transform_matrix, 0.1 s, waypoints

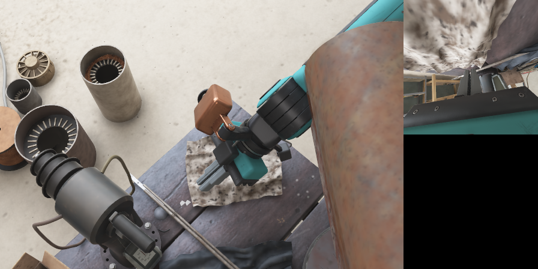R 774 -986 638, 32 -67 -67, 91 40 3, 3. Camera 1113 -912 1555, -43 -8 -90, 0 100 -9
matrix: -0.252 0.914 0.318 0.774 0.625 0.405 -0.667 -0.986 -0.739 0.031 -0.673 0.638; gripper: 0.003

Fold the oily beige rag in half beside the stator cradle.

matrix: -0.249 0.915 0.317 0.774 0.626 0.402 -0.668 -0.990 -0.739 0.032 -0.673 0.628; gripper: 0.007
